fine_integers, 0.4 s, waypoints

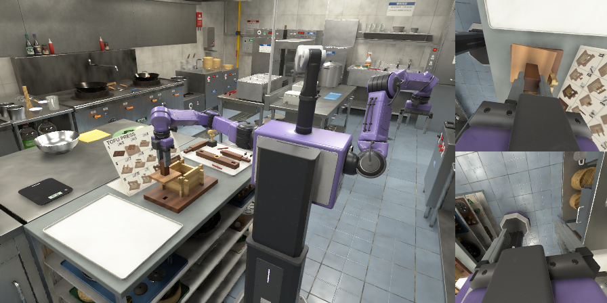R 528 -363 378, 0 0 -100, 0 -100 0, 94. L -140 547 232, 0 0 -100, 10 99 0, 29. Base. Camera -963 -268 805, 78 46 -42, 52 -86 2
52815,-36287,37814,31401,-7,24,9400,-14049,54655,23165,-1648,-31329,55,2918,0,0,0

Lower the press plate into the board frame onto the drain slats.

52827,-36320,37795,31415,-6,10,9400,-314,56844,21996,-242,-31447,80,0,8,0,2
